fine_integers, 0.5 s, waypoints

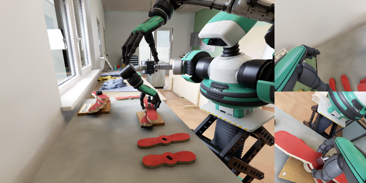R 411 -163 75, -2 0 -100, -94 34 2, 45, tips 15 15 125, 24 74 125, 6 75 125, -10 43 56, -22 42 51. L 524 -10 332, 0 0 -100, -100 0 0, 96, tips 15 12 123, 21 -106 124, 4 -106 125, -13 -107 122, -28 -104 102. Base. Camera 722 424 362, -36 -89 -29, -92 39 -2
41089,-16258,7480,18017,-25570,-204,4465,1525,1474,12455,2360,7402,12523,564,7477,12543,-981,4335,5565,-2219,4197,5098,52431,-980,33202,22211,-22207,-6,9600,1508,1200,12309,2109,-10566,12424,398,-10620,12530,-1253,-10689,12154,-2814,-10439,10221,0,0,0

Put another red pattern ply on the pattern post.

41032,-16227,6178,18021,-25588,-189,2980,1615,3515,12074,2263,6418,12337,546,6305,12227,-989,4356,5544,-2189,4202,5111,52401,-976,33223,22210,-22211,6,9600,1508,1200,12309,2109,-10566,12423,398,-10620,12530,-1253,-10689,12154,-2814,-10439,10221,-1,1,0
